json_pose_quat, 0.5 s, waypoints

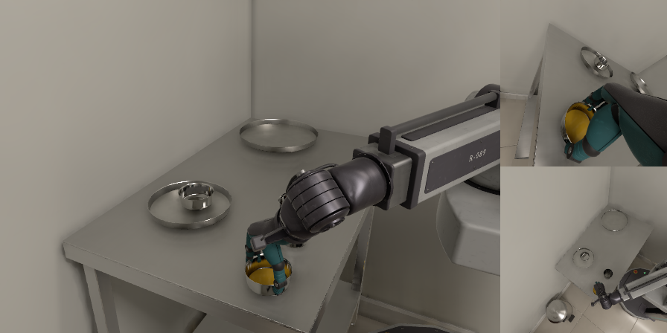R 410 380 32, 0 1 -100, 82 -57 0, 74, tips 15 2 123, 22 91 122, 4 90 123, -13 87 120, -28 85 105. Camera 180 906 519, 40 -81 -44, -90 -44 0
{"arm": {"position": [0.410, 0.380, 0.032], "rotation": [0.003, -0.887, -0.461, -0.004], "gripper": 0.074, "thumb": [0.015, 0.002, 0.123], "index": [0.022, 0.091, 0.122], "middle": [0.004, 0.090, 0.123], "ring": [-0.013, 0.087, 0.120], "little": [-0.028, 0.085, 0.105]}}

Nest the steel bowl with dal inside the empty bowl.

{"arm": {"position": [0.428, 0.375, 0.085], "rotation": [0.002, -0.849, -0.528, -0.004], "gripper": 0.059, "thumb": [0.016, 0.040, 0.116], "index": [0.021, 0.071, 0.124], "middle": [0.004, 0.078, 0.122], "ring": [-0.012, 0.083, 0.120]}}
